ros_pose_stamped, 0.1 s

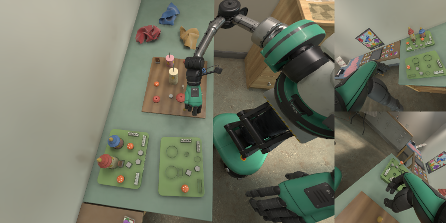R 434 -200 114, 3 8 -100, 38 92 9, 18, tips 15 30 125, 23 63 126, 6 64 125, -10 40 66, -21 39 60. L 438 153 361, 0 0 -100, -100 0 0, 96, tips 15 12 123, 21 -106 124, 4 -106 125, -13 -107 122, -28 -104 102. Base. Camera 655 30 797, -12 -37 -92, -92 39 -3
right_pose: {position: {x: 0.4340, y: -0.2004, z: 0.1141}, orientation: {x: 0.193, y: 0.980, z: 0.043, w: 0.005}}
right_gripper: {position: 0.0180}
right_thumb: {thumb_x: 0.0152, thumb_y: 0.0302, thumb_z: 0.1247}
right_index: {index_x: 0.0234, index_y: 0.0629, index_z: 0.1258}
right_middle: {middle_x: 0.0062, middle_y: 0.0635, middle_z: 0.1252}
right_ring: {ring_x: -0.0098, ring_y: 0.0399, ring_z: 0.0658}
right_little: {little_x: -0.0214, little_y: 0.0387, little_z: 0.0600}
left_pose: {position: {x: 0.4384, y: 0.1525, z: 0.3610}, orientation: {x: 0.707, y: -0.707, z: 0.000, w: 0.001}}
left_gripper: {position: 0.0960}
left_thumb: {thumb_x: 0.0151, thumb_y: 0.0120, thumb_z: 0.1231}
left_index: {index_x: 0.0211, index_y: -0.1057, index_z: 0.1242}
left_middle: {middle_x: 0.0040, middle_y: -0.1062, middle_z: 0.1253}
left_ring: {ring_x: -0.0125, ring_y: -0.1069, ring_z: 0.1215}
left_little: {little_x: -0.0281, little_y: -0.1044, little_z: 0.1022}
base: {forward: 0.0000, left: 0.0000, turn_left: 0.000}

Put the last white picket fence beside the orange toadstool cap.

right_pose: {position: {x: 0.3994, y: -0.2424, z: 0.1067}, orientation: {x: 0.172, y: 0.984, z: 0.043, w: 0.003}}
right_gripper: {position: 0.0184}
right_thumb: {thumb_x: 0.0153, thumb_y: 0.0298, thumb_z: 0.1247}
right_index: {index_x: 0.0234, index_y: 0.0630, index_z: 0.1258}
right_middle: {middle_x: 0.0061, middle_y: 0.0636, middle_z: 0.1252}
right_ring: {ring_x: -0.0099, ring_y: 0.0398, ring_z: 0.0657}
right_little: {little_x: -0.0212, little_y: 0.0386, little_z: 0.0600}
left_pose: {position: {x: 0.4385, y: 0.1527, z: 0.3610}, orientation: {x: 0.707, y: -0.707, z: 0.000, w: 0.000}}
base: {forward: 0.0000, left: 0.0001, turn_left: 0.000}
